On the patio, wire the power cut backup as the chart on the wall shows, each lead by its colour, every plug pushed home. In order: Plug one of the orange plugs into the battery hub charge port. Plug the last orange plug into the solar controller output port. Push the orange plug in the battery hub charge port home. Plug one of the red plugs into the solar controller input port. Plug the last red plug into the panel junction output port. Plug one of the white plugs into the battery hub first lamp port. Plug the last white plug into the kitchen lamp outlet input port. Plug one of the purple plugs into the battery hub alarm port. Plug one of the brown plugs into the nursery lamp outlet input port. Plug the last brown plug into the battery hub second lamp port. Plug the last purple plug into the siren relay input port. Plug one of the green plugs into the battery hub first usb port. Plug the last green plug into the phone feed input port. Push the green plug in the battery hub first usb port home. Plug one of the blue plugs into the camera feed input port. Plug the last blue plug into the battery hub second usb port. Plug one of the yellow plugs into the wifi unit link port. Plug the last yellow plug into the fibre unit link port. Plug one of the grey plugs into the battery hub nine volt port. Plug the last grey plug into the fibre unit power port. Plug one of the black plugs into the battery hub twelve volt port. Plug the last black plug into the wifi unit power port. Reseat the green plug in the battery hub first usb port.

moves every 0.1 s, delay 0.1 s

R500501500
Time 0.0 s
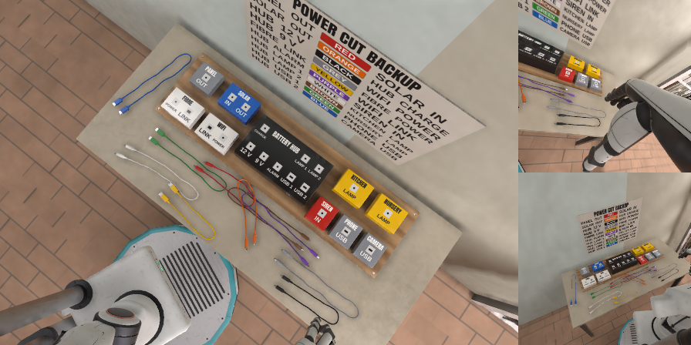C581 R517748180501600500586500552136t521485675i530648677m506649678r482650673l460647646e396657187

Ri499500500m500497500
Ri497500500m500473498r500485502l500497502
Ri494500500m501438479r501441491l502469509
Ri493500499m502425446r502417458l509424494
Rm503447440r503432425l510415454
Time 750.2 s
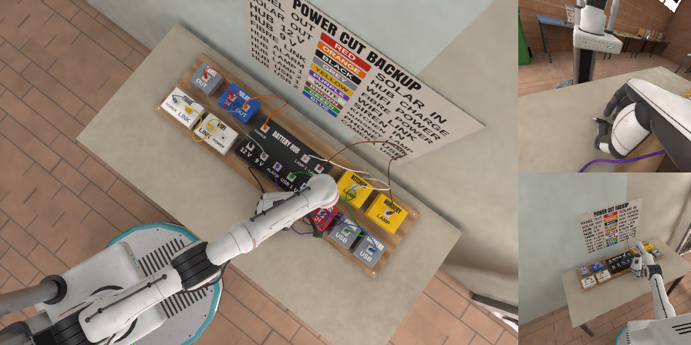C581 R506816253494593465400493498007t524546655i525588657m509561605r486557594l470555584e457728232

R497506500
R499504500500499499500
hold
R500500500500500500500
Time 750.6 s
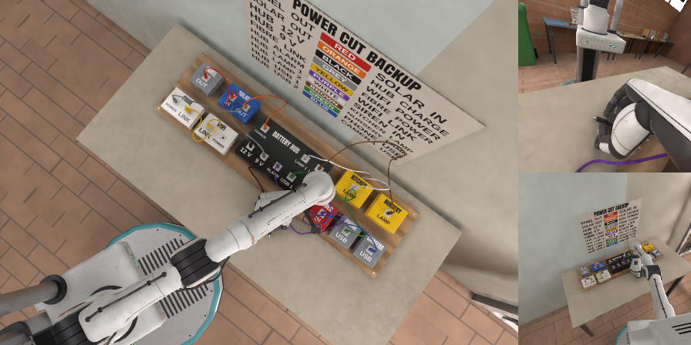C581 R505818253496593463400494495007t524546655i525588657m509561605r486557594l470555584e456729233

hold
R499501499
hold
hold
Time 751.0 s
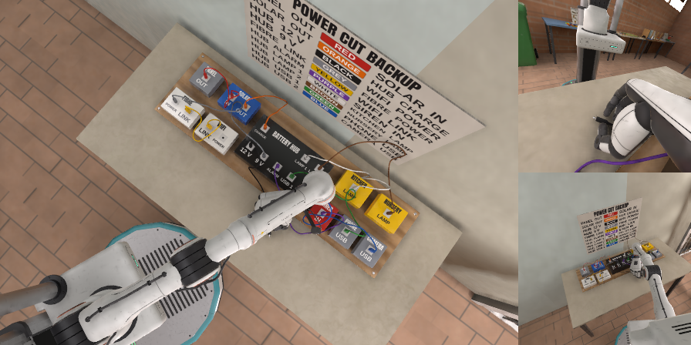C581 R505818253496593463400494495007t524546655i525588657m509561605r486557594l470555584e456729233

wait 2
R500502499
hold
R500502500
R499502500
R499503500
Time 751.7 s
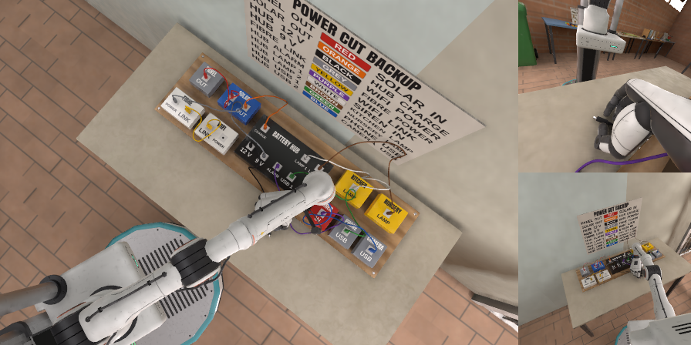C581 R505818253496593463400494495007t524546655i525588657m509561605r486557594l470555584e456729233

hold
R500502499
R499502499
R499503499
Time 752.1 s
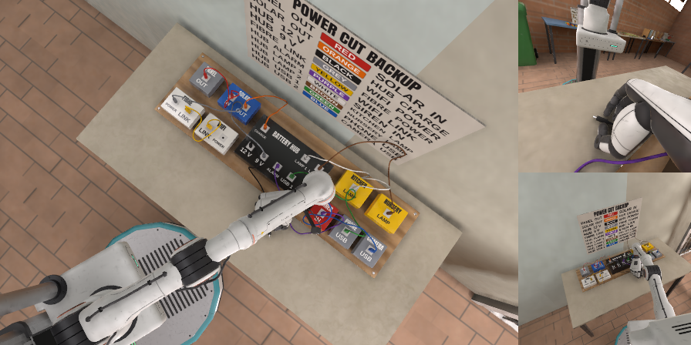C581 R505819253496593463400494495007t524546655i525588657m509561605r486557594l470555584e456729233

hold
hold
Rt500502500i501496499
Rt500504500i501494499
R499502500
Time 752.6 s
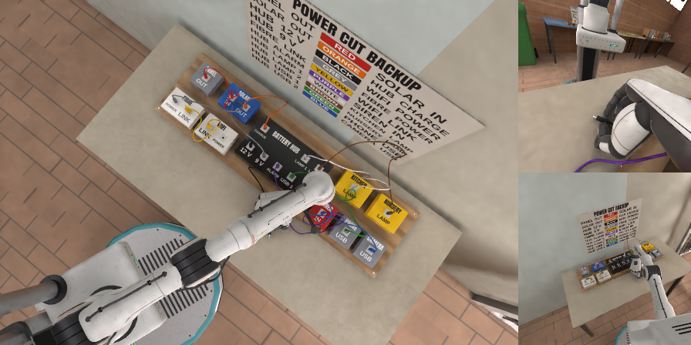C581 R505819253496593463400494495005t525547654i525586657m509561605r486557594l470555584e456729233

Rt499503500i500495500
Rt499502500i500496500
Rt499502500i500495500
Rt500503500i501495500
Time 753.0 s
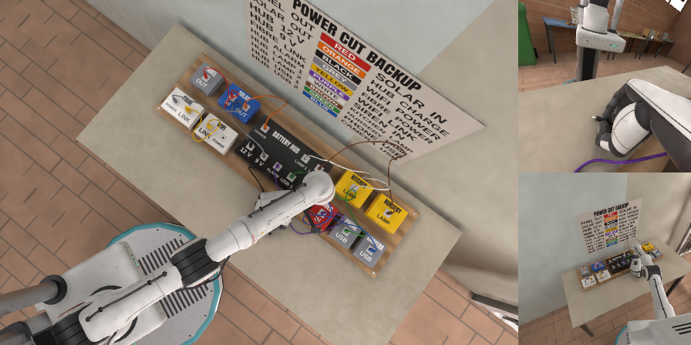C581 R505819253496593463400494495000t525551654i526580657m509561605r486557594l470555584e456729233

Rt500499500i500499499
Rt500502499i500498498m500500498r500500498l500501498
Rt501505498i501496497m500499495r500500496l501500496
Ri501495497r500500496l501501496
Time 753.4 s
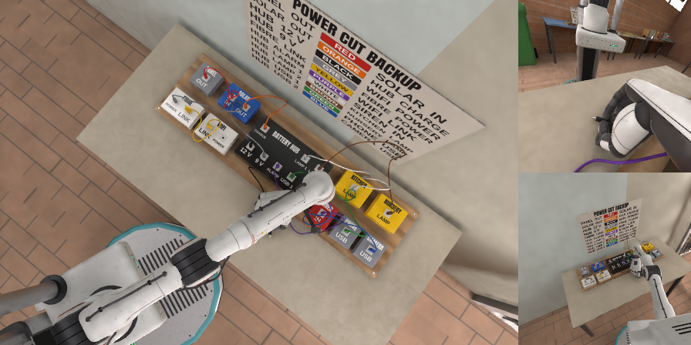C581 R505819253496593463400494495000t525551654i526579656m509561604r486557592l470556583e456729233

Rt500505498i501495498m500500495r500500496l501501496
Rt500503499i500497499m500500495r500500496l500501496
Rr500501496
Rm500501497l500501498
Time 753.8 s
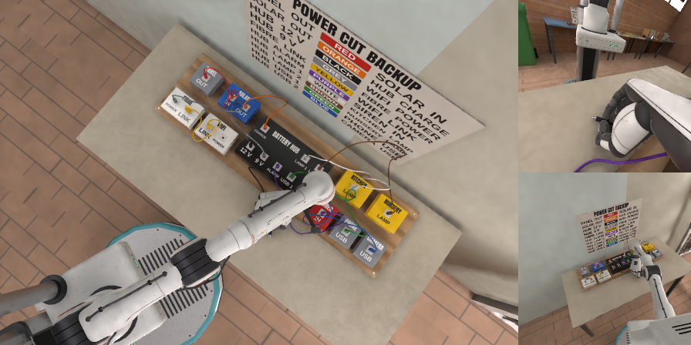C581 R505819253496593463400494495000t525552654i526578656m509561597r486557587l470557578e456730233

Rr499502498l500501499
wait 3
Rt500502499i500498499m500501499r500501499
hold
hold
R499499500t500503499m500500499r500500499l500500499
R499498500m500500498r500500498
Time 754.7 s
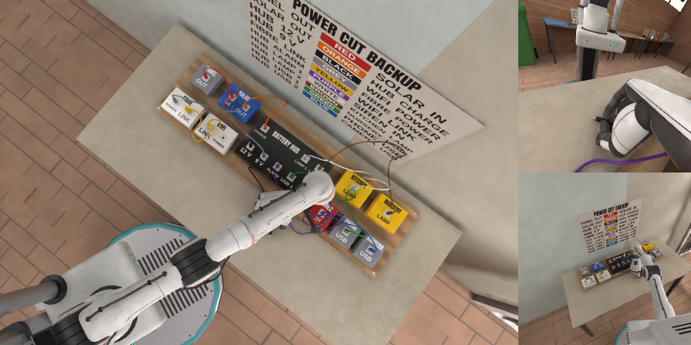C581 R505819253496593463400494495000t525552654i526578656m509563594r486559584l470558576e456730233

R499495500501501500500i500497499l500500499
R499493500501502501500t500504499r500501499l501501499
R499490499502502501500
R499490500502503500500m500500499r499501499
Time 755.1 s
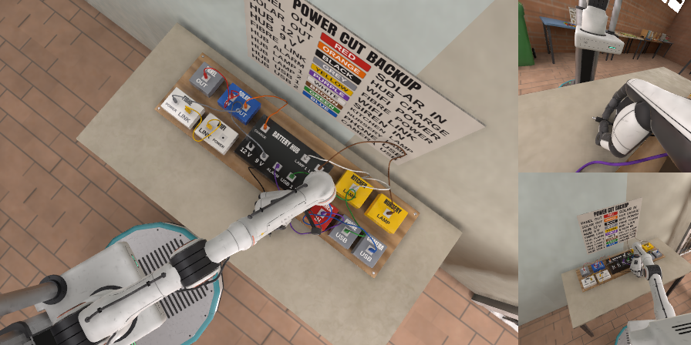C581 R504816254494593464400493497000t524552654i526578657m510563592r486560582l469558575e456728233

R499488500502503500500l500500499
R497488500502503500500
R498487500502503500500
R498488500502503500500
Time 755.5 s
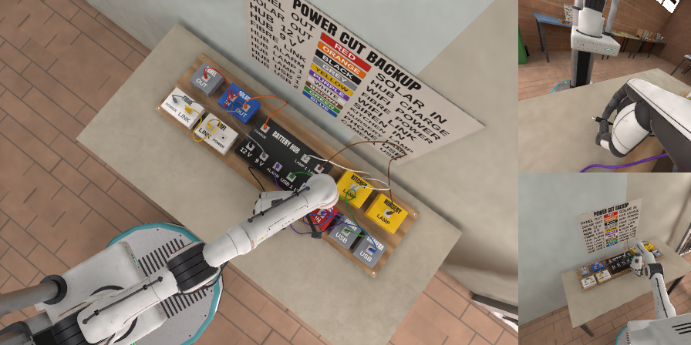C581 R504810254494594467400494501000t524552654i526578657m510563592r485560582l469559574e456723231

R499489500502502500500t501504498i501496498
R499491500502502500500
R499495499
hold
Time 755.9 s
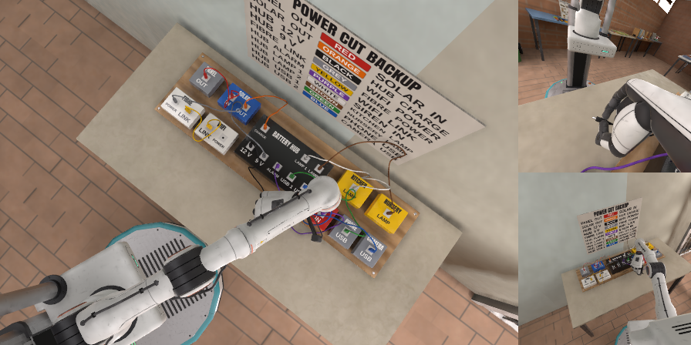C581 R504806254493595470400494504000t525552654i526578657m510563591r485560581l469559574e455718230

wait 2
R499501500
hold
R498501501
hold
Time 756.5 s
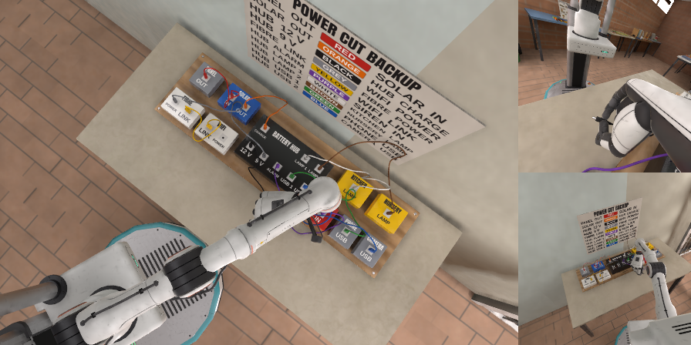C581 R503806254492595470400493504000t525552654i526578657m510563591r485560581l469559574e455718229

hold
R500501499
hold
hold
R499498500502501500500
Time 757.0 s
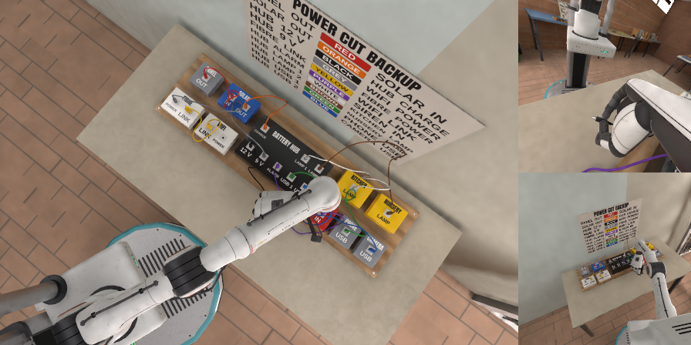C581 R503806254492595470400493504000t525552654i526578657m510563591r485560581l469559574e455717229

R499493501504501500500
R500486502507502500500
R499480503510503500500
R499476503512504500500r500500499
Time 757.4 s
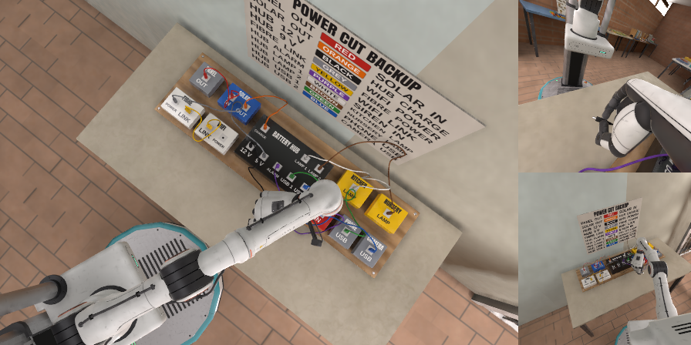C581 R503801256492597478400493506000t525552654i526578657m510563591r485560581l469559574e454714228

R499473503513505500500t501505498i501495498m500501499l500500499
R500473503514505500500t501506497i501494497m500501498r500501498
R500472504514504499500t501507497l500501499
R500473505514504499500t501508496i501493496
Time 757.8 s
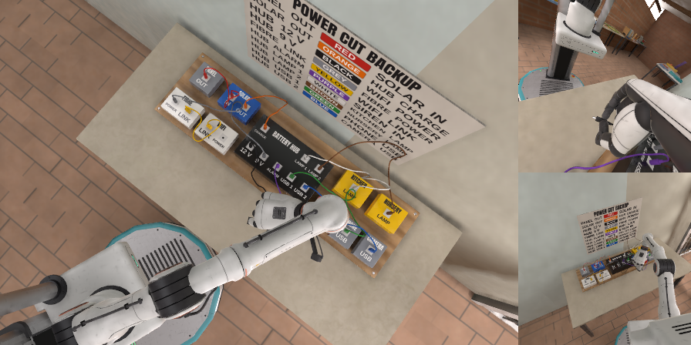C581 R503789258492600498401492511000t525552654i526578657m510564590r485561580l469559573e451702221

R500475507514504499500t501507497i501494497
R500477508514504499500t501508496i501493496
R498479511515503499500t501507497i501494497m500500499
R498480513515503498500t501506497
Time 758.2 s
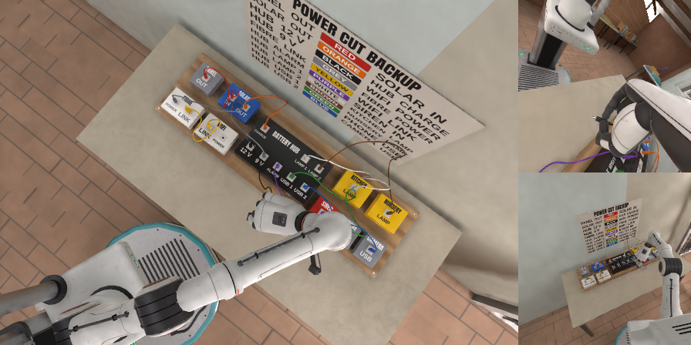C581 R504778263495598519401492515000t525552654i526578657m510564590r485561580l468560572e447693215

R498481515516503498500t501507497
R497482516516503498500t501506497
R497482516516504498500t500507497
R497481516515504497500t501508496i502493496
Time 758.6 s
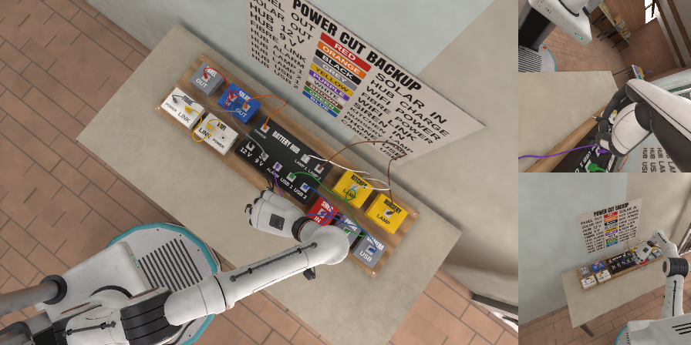C581 R503769271500591542402492518000t525552654i526578657m510564589r485561580l468560572e443686211

R497482516515504497500
R496482517515504497500t501507497i501494497
R497482517515504497500i501493496
R496483518514503496500i500494497
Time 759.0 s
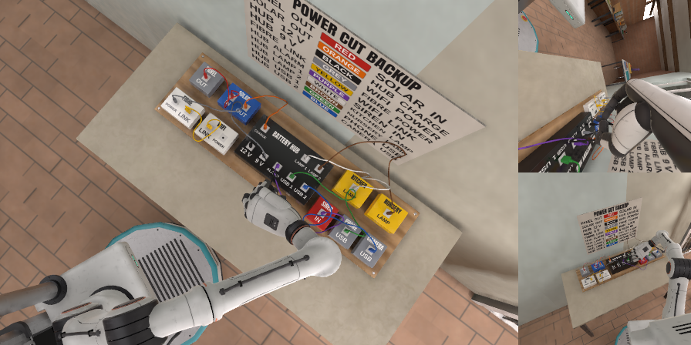C581 R502760280508579561403492522000t525553654i527578657m510564589r485561580l468560572e437679207

R496484519513503496500i501493496
R494486521513504496500i501494497
R494488521513504496500i501493497
R493490524513503496500t500508496i501493496
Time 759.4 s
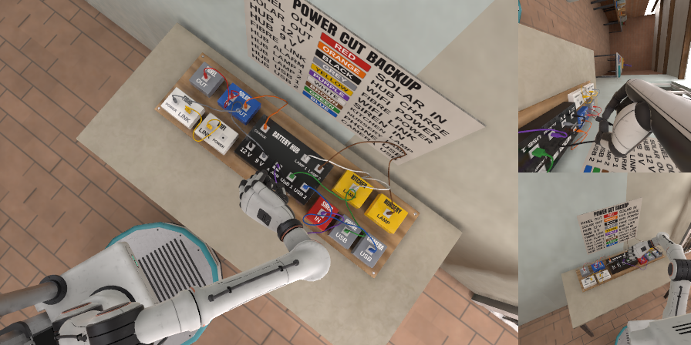C581 R501752289516565574404493526000t525553654i526578657m510564589r485561580l468560572e432675206

R493492525512503497500t501508496
R492494526511503497500t500507497
R492493525510503496500t501508496
R493494523509503496500
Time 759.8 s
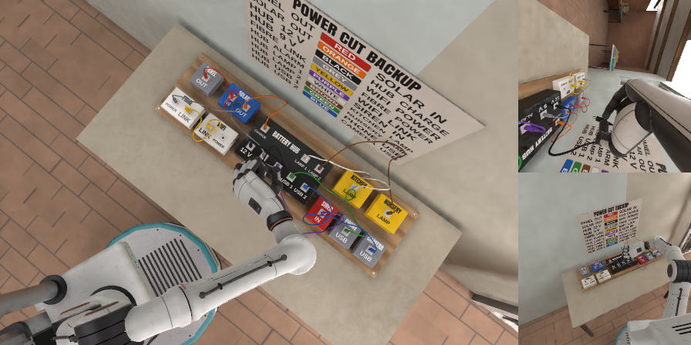C581 R498747301523551583405494530000t525553654i526578657m510564589r485561580l468560572e428672207

R493494522509503496500
R493494524509503495500
R492494526509503495500
R491496526508503495500
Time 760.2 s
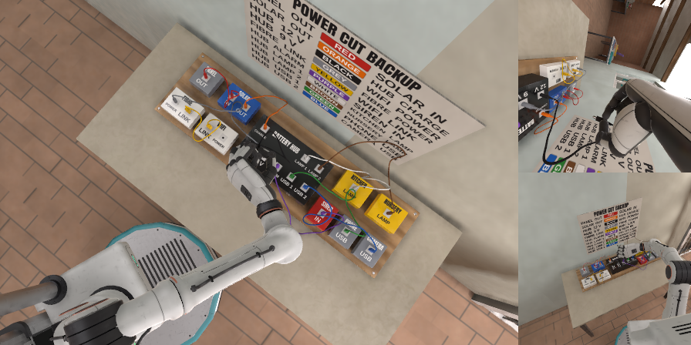C581 R496744312530538587406496534000t525553654i526578657m510564589r485561580l468560572e425671208

R490498525507503496500
R488502523506503497500
R485507520505503497500
R483511519504503498500
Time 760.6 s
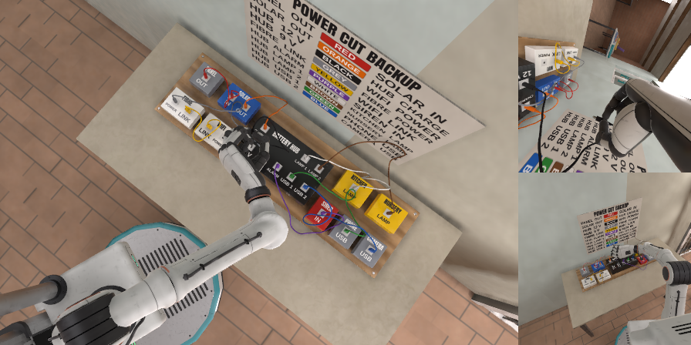C581 R492743323536528589408498538000t525553654i526578657m510564589r485561580l468560572e422670211

R482514518502503499500
R481516518501502499500
R481517517501502499500
R481518516501502499500
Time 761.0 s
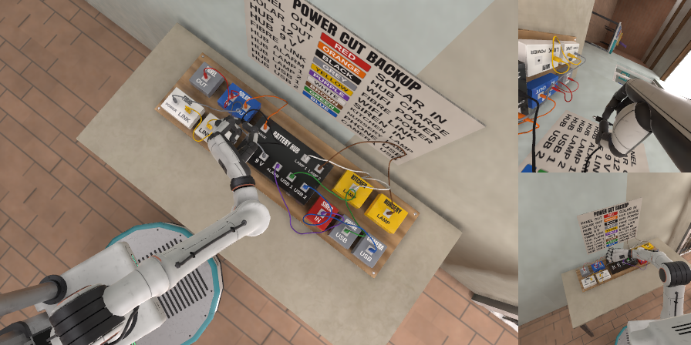C581 R484748331540524588409499542000t525553654i526578657m510564589r485561580l468560572e419669214

R481517513
R483519508499501499500
R485522504498502500500
R486525500498502501500t500507497
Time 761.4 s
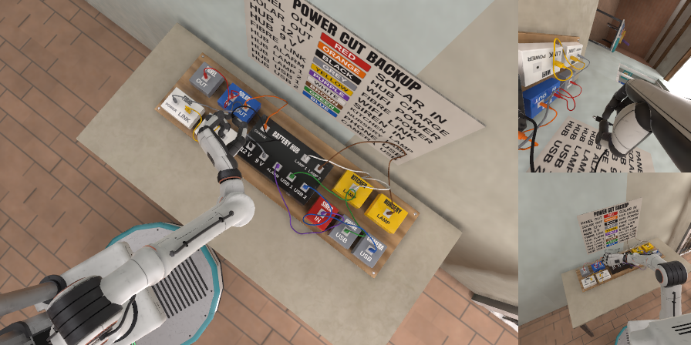C581 R477756336543524587411500545000t525553654i526578657m510564589r485561580l468560572e418670218

R487528498497502502500t500506497i501494497
R488528496497502502500t500503498i501496498
R488527496497502502500i501497499m500500501
R489527496496501502500m500500502r500500501l501499501
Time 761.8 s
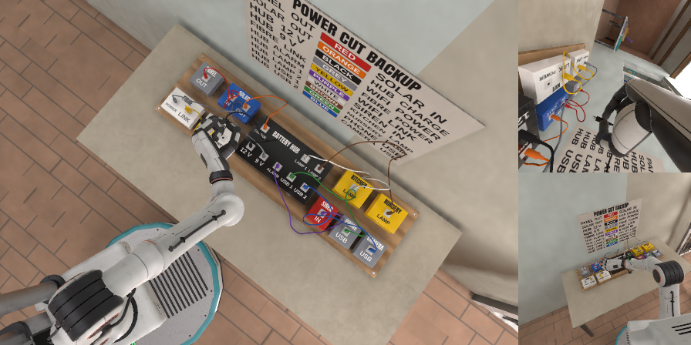C581 R472768336546529584412500548000t525552654i526578657m510564589r485561580l468560572e418671220

R490528496496501502500
R491529496496501503500
R493528496497500503500
R495525496497500503500i500496498
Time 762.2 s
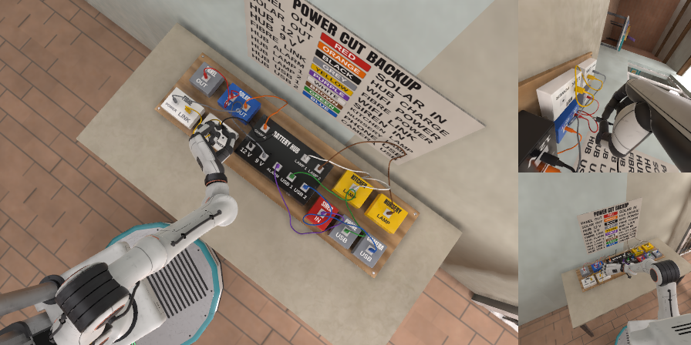C581 R468780334546535582413499549000t525552654i527578657m510564591r486561581l469559573e419673223

R495523496497500503500t500503499i500497498
R496517497498500502500
R497511498498500501500m499499501
R499505499
